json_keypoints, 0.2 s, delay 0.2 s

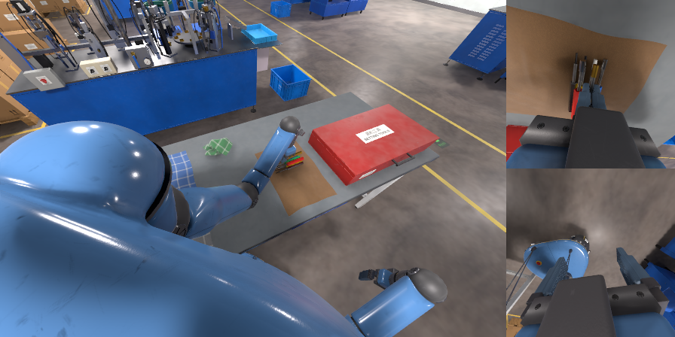R 342 -353 747, 0 0 -100, 0 -100 0, 94. L 614 189 857, 7 1 -100, 55 84 4, 7. Base. Head 32 55. Camera 92 38 1520, 49 30 -82, 53 -85 0
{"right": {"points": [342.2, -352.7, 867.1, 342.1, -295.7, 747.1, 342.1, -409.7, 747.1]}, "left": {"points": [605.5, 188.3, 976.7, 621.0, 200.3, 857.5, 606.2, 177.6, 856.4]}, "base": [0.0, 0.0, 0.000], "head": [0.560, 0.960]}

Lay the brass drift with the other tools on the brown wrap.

{"right": {"points": [342.0, -352.6, 867.3, 341.9, -295.6, 747.3, 341.9, -409.6, 747.3]}, "left": {"points": [606.4, 189.5, 973.4, 620.3, 199.7, 854.0, 607.0, 179.2, 853.2]}}
